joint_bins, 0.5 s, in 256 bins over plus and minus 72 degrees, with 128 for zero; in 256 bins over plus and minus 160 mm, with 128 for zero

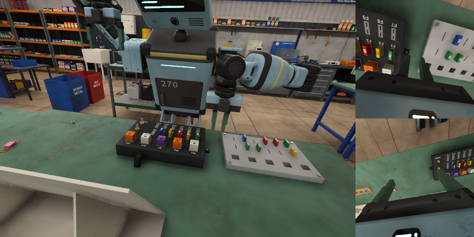R joints 20 136 43 115 -37 91 -132, 350 -253 335, 0 0 -100, 0 100 0, 110. L joints 120 48 -83 117 -86 96 -111, 449 203 99, 0 0 -100, 0 100 0, 24. Torso joints 384. Base. Camera 969 126 371, -89 -12 -44, -17 98 6

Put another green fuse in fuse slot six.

128 128 128 128 128 128 128 255 127 154 128 130 127 128 105 55 129 128 128 128
